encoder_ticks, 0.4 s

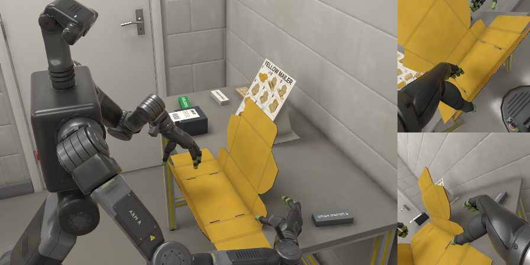R joints 30 37 -23 58 131 -66 -28, 521 -236 899, -16 94 -29, 95 23 22, 88, tips 15 -5 124, 21 96 126, 4 99 125, -12 98 122, -28 99 105. L joints 29 23 -49 137 21 -109 45, 319 64 916, -10 3 -99, -95 31 11, 91, tips 16 5 124, 21 -100 125, 4 -102 126, -12 -102 121, -28 -101 104. Torso joints 327. Base. Camera 20 -1186 1802, 24 82 -51, 95 -30 -3
2395,2472,1782,2704,3541,1295,1725,88,15,-5,124,21,96,126,4,99,125,-12,98,122,-28,99,105,2382,2315,1495,3603,2287,810,2559,91,16,5,124,21,-100,125,4,-102,126,-12,-102,121,-28,-101,104,327,0,0,2048

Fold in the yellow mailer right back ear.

2436,2515,1736,2741,3448,1307,1724,81,15,-1,124,21,94,125,4,95,125,-12,95,122,-28,96,107,2348,2339,1477,3597,2240,871,2561,79,15,-5,125,21,-94,126,4,-98,125,-12,-98,121,-28,-98,106,327,0,0,2048
